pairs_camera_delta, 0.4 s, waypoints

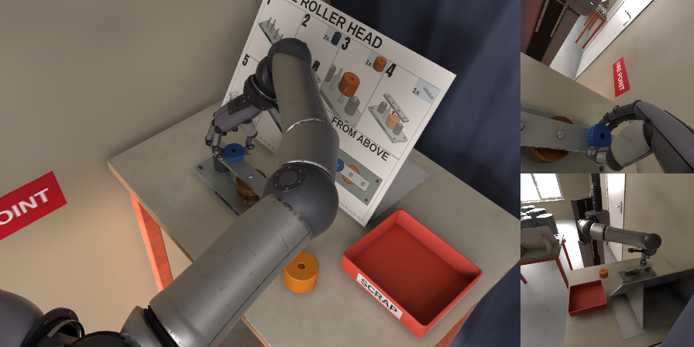R -48 -40 914, 0 67 75, -99 11 -10, 31, tips 13 17 104, 20 60 105, 5 60 105, -8 35 47. Base. Camera 747, 0 -67 -75

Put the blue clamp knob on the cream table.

position x=+0 y=-23 z=-23 rotation rx=+0.0 ry=+0.5 rz=+0.9 grip=-14 thumb thumb_x=+2 thumb_y=+20 thumb_z=-5 index index_x=-1 index_y=-10 index_z=-2 middle middle_x=+0 middle_y=-9 middle_z=-3 ring ring_x=+0 ring_y=+0 ring_z=+0 | base forward=+0 left=+0 turn_left=+0.0
